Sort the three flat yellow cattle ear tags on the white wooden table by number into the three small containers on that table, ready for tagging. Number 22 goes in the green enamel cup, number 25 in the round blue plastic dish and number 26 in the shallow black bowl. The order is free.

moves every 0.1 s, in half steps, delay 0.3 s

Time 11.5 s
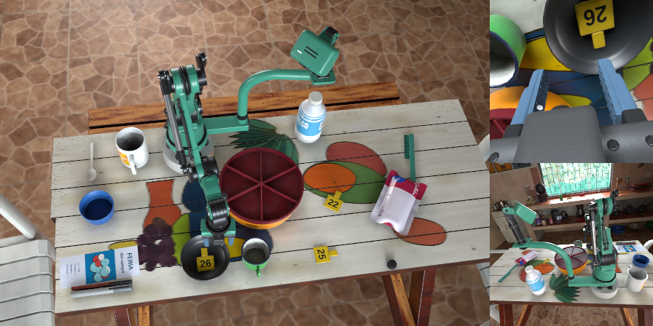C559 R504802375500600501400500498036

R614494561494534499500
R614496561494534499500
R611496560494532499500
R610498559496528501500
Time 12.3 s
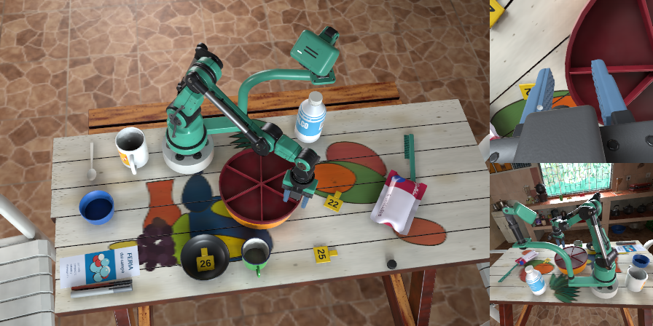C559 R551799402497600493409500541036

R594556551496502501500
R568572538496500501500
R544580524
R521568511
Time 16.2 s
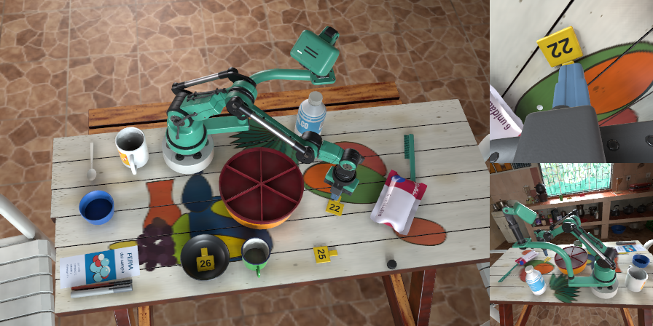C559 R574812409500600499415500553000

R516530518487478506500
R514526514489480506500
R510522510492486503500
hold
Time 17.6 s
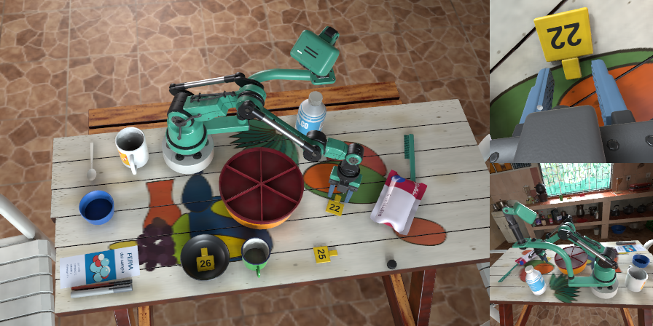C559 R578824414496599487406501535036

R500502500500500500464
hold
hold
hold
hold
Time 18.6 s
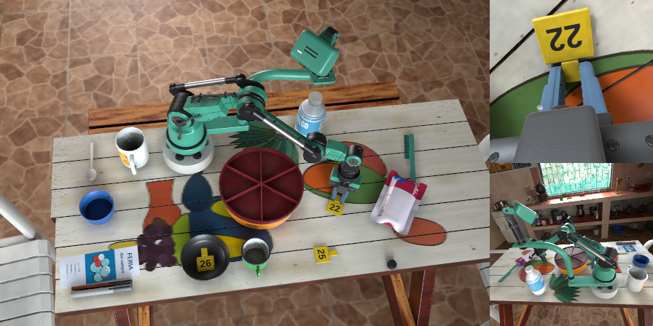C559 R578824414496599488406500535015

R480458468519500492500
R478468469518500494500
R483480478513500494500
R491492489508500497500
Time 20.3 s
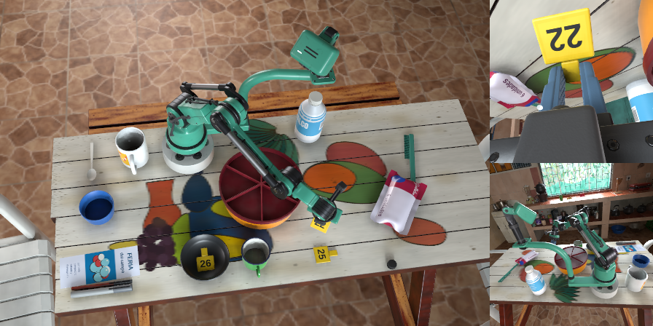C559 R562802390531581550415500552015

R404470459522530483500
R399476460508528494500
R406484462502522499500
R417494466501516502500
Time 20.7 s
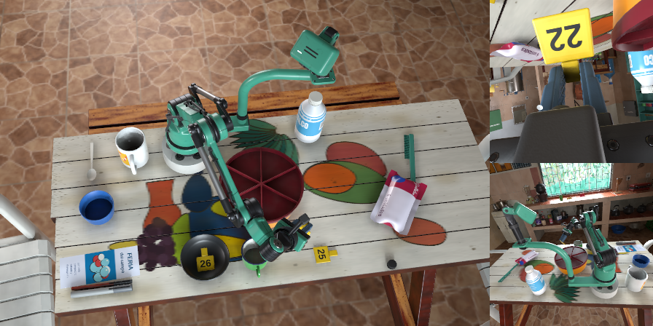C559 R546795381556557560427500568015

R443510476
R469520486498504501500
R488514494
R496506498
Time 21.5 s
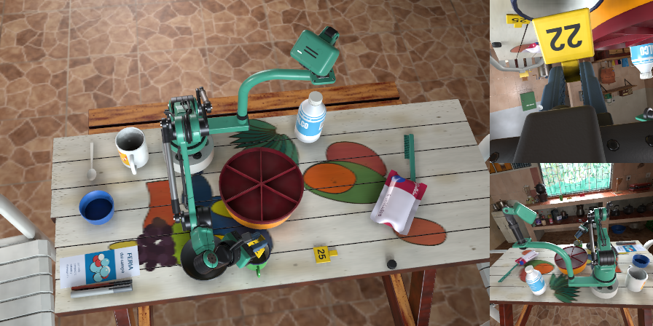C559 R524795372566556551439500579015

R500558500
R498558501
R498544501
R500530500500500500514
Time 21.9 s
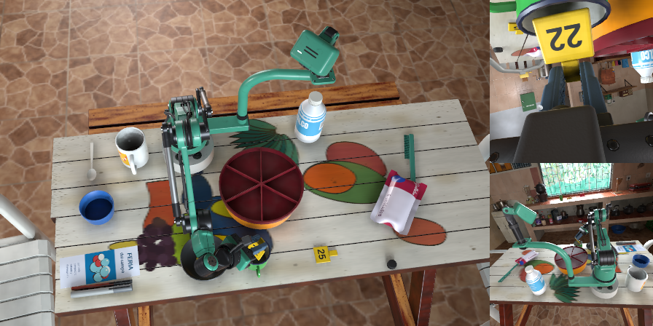C559 R524803372566555551439500579015

R500516500500500500505
hold
hold
hold
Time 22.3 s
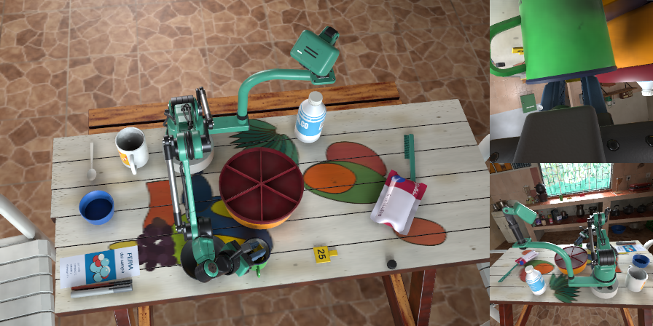C559 R524811372566555551439500579015

hold
hold
hold
hold
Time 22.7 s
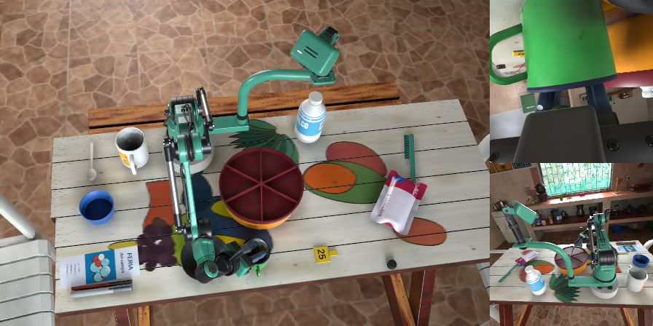C559 R524811372566555551439500579020

R500474500
R502446499
R514430499497504505500
R533432500493508513540
R567476501482518529540
R594526503472528545540
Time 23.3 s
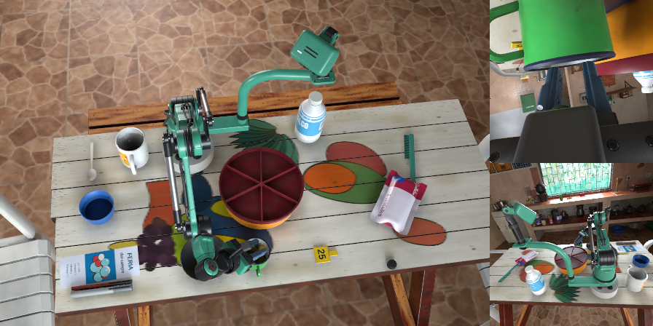C559 R526801371565557550440500580020

R598546502469534555540
R592550501470536559527
R588550502473536562500
R584550503479534560500
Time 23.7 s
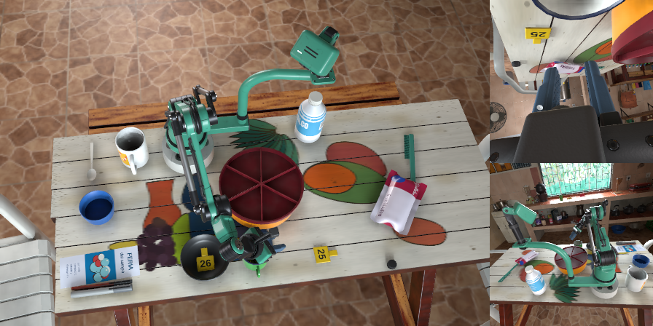C559 R540801372554578531452498588046

R577552503485530552500
R562548505489524541500
R541544503493514526500
R517536502497506512500
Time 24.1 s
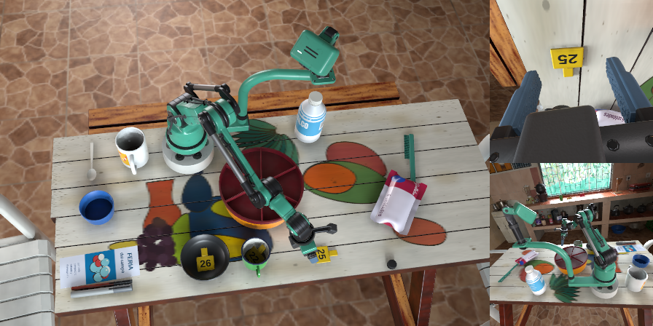C559 R561813373514599504479499598062

R506522501
hold
hold
hold
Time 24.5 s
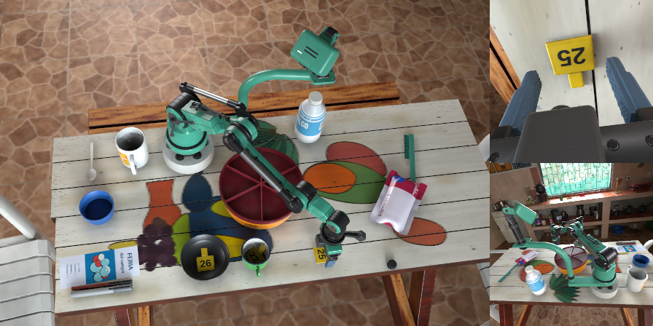C559 R566821373500600500486500599062

R498510501
R498518501
R500516500
R500510500
hold
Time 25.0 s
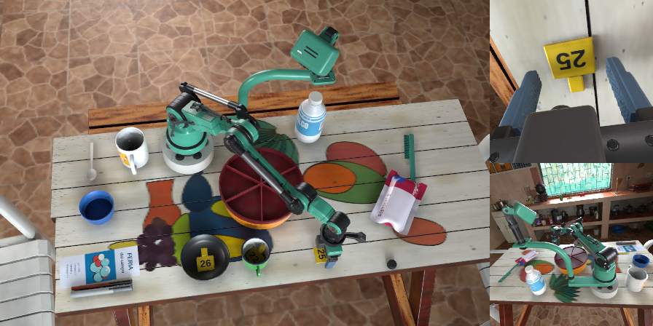C559 R566823373501600500486500599062

hold
R500502500500502500460
R500502500500502500460
R500502500500500500460
hold
R499502498500500500460
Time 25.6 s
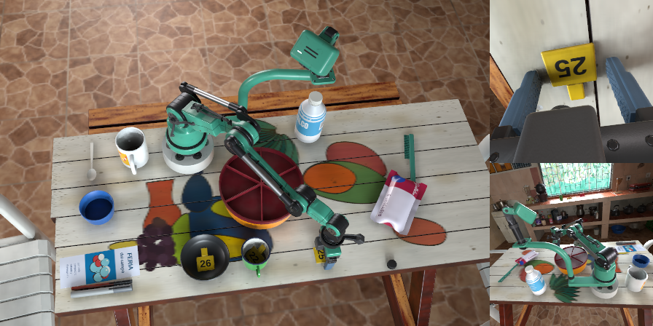C559 R566824373501600500487500599062

R499502498500500500490
R500492500500500500490
R500472500500500500490
R496452501
R491440502
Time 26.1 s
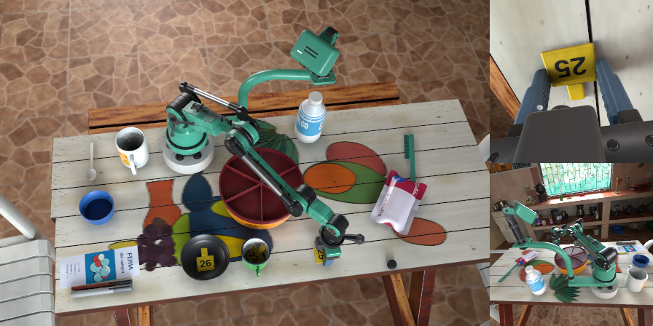C559 R566823373501600500486500599043

R490442503
R488456501
R491474502
R496490501
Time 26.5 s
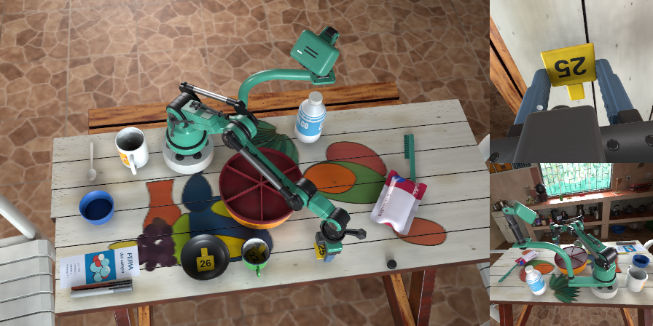C559 R565812374501600500486500599043

hold
hold
hold
R485482504
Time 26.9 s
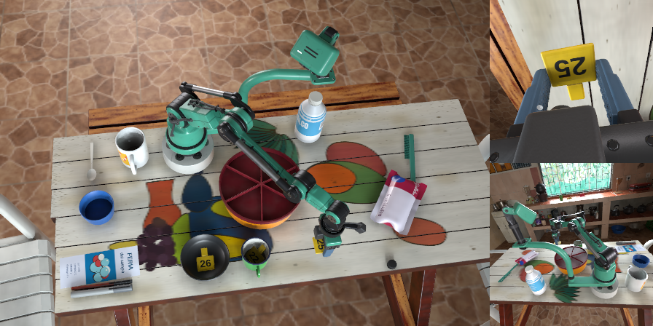C559 R564808374501600500486500599043

R468462508
R443454512
R417454517
R396468520
R385484522
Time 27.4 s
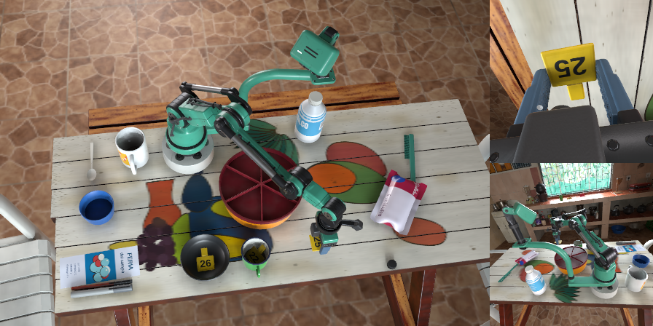C559 R556802375501600500486500599043

R382498522
R381506523
R379510524
R379510524
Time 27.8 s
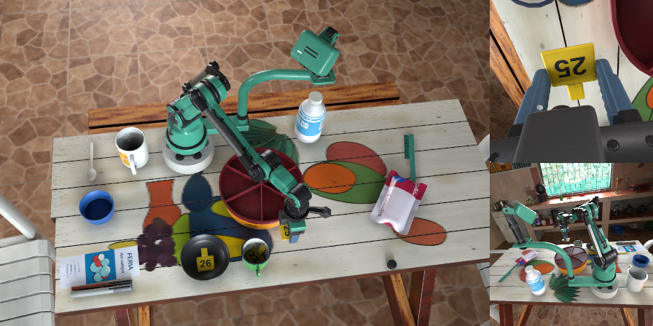C559 R536797379501600500486501599043

R381508523
R382508522
R381508523
R379508524
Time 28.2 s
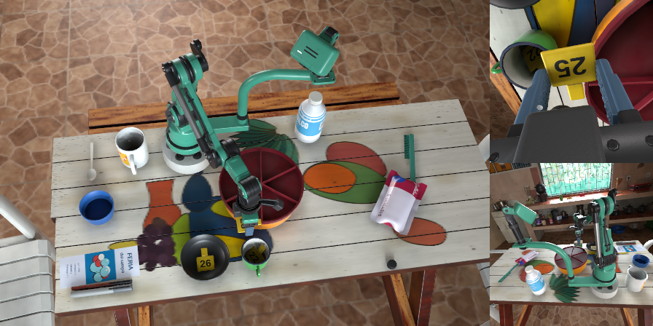C559 R509799384501600500486501599043

R379510524
R381510523
R381510523
R378510523
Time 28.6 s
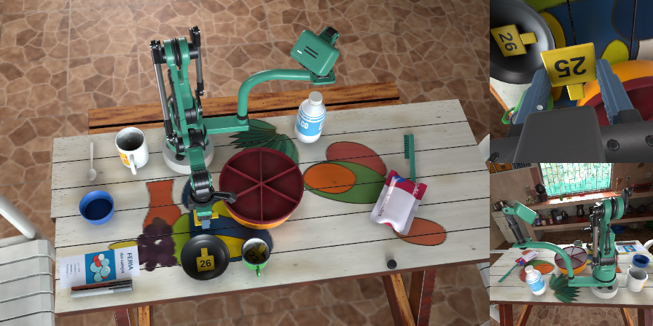C559 R483801389501600500487501599043

R376510524
R376512524
R376514524
R378516523
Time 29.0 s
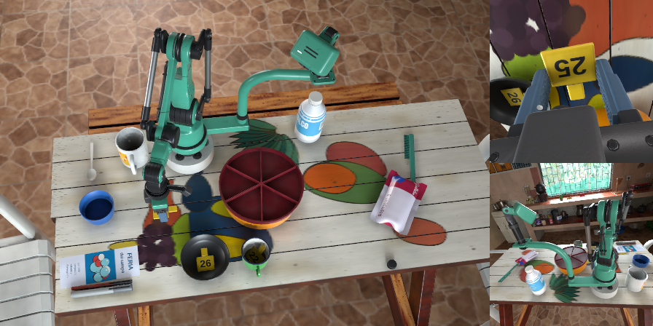C559 R457803394502600500487501599043

R385520522
R401528520
R431532513
R461532505
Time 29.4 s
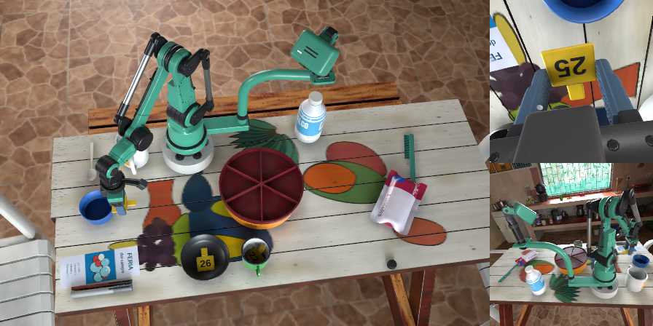C559 R428807399501600500487501599043

R483520501
hold
hold
R500514500
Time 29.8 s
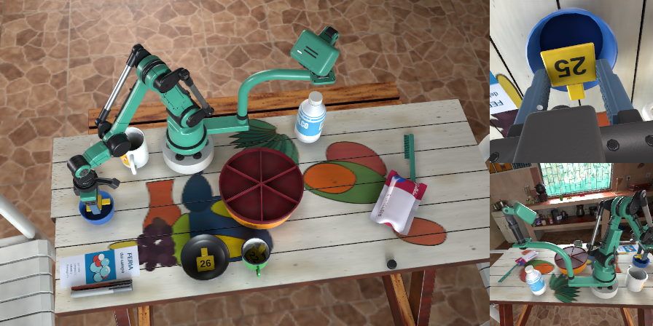C559 R418813401501600500486500599043

R498530501
R498536501
R500532500
R500526500
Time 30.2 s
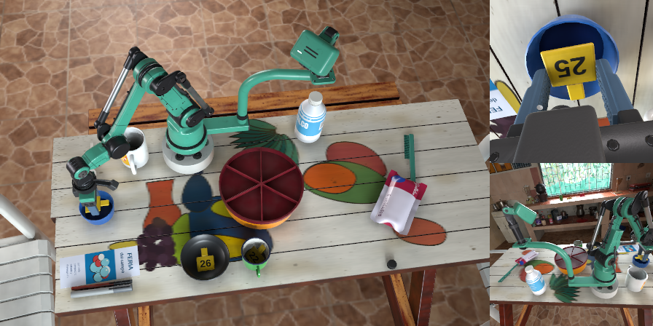C559 R418815401501600500486500599043

R500518500500500500514
R500510500500500500505
hold
hold
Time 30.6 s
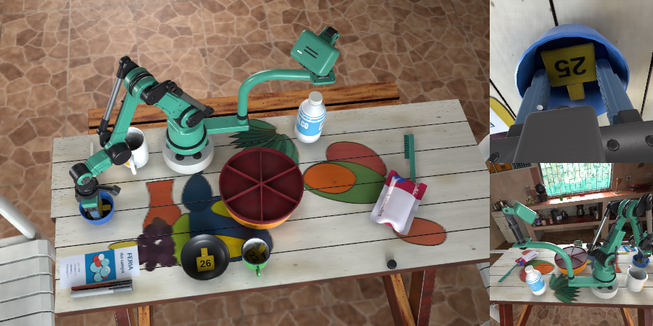C559 R418822401501600500486500599043

hold
hold
hold
hold
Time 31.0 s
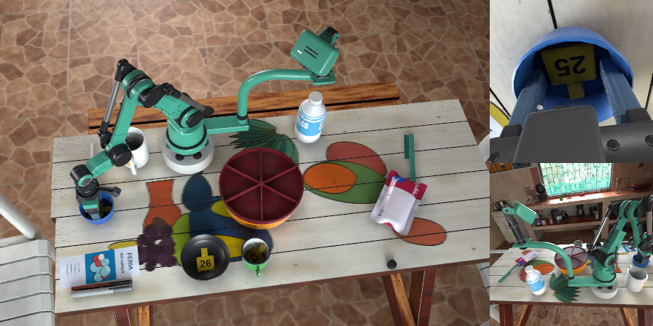C559 R418823401501600500486500599048

R500480500
R502458499500500500528
R504436502
R507420505
R514420512
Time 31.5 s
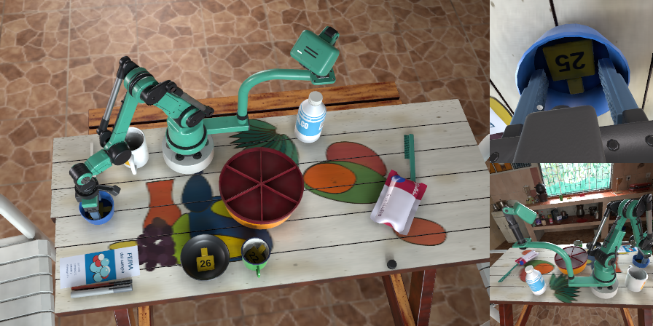C559 R418816401501600500486500599048

R522424518
R521442517
R514464512
R508482507
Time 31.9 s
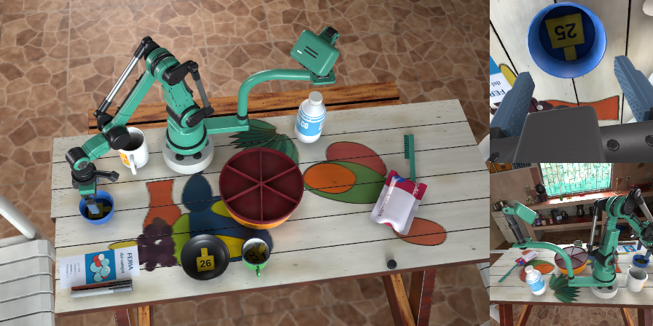C559 R422799404501600500486500599076

hold
hold
hold
hold
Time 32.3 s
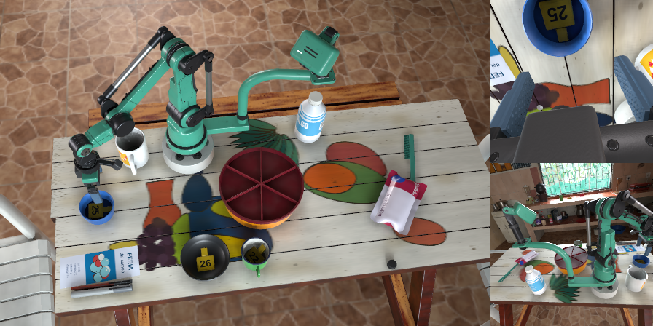C559 R423796405501600500486500599076

hold
hold
hold
hold
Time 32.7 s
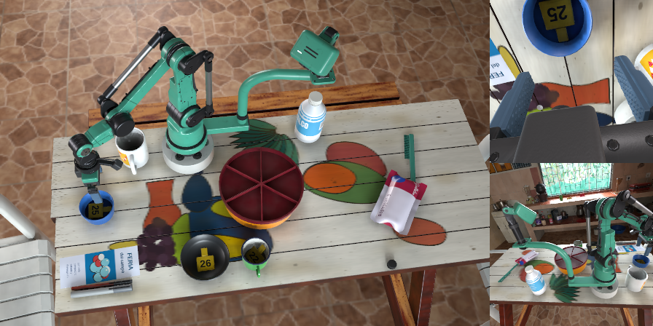C559 R423796405501600500486500599076

hold
hold
hold
hold
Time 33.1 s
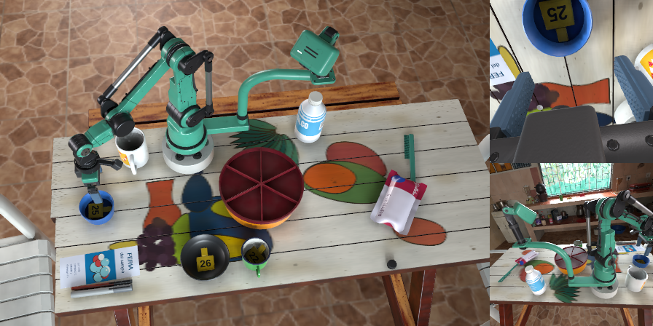C559 R423796405501600500486500599076

done
